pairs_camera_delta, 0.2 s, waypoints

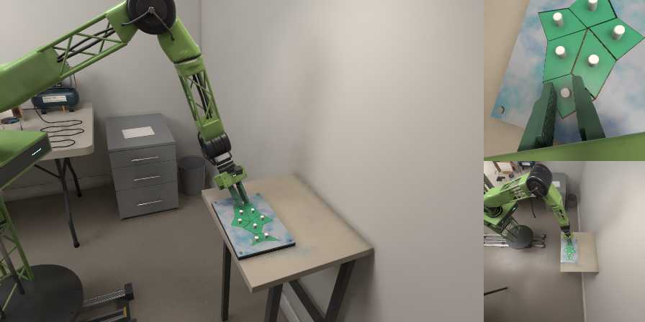R 9 159 1095, 42 90 3, -67 34 -66, 22. Base. Camera 695, 6 -87 -49

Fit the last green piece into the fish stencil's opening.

position x=+1 y=-14 z=-11 rotation rx=+0.1 ry=+0.4 rz=-0.7 | base forward=+0 left=+0 turn_left=+0.0
